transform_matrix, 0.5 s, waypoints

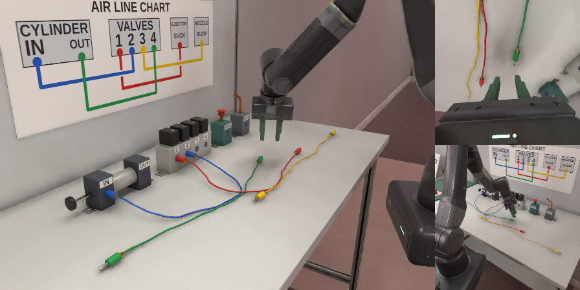R 488 -206 75, 4 -34 -94, 99 11 1, 32. Camera 424 852 419, 19 -92 -33, -98 -20 0
matrix: -0.100 0.994 0.042 0.488 0.936 0.108 -0.336 -0.206 -0.339 0.006 -0.941 0.075; gripper: 0.032

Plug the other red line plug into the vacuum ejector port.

matrix: 0.276 0.956 -0.097 0.406 0.900 -0.293 -0.323 -0.270 -0.337 0.002 -0.941 0.052
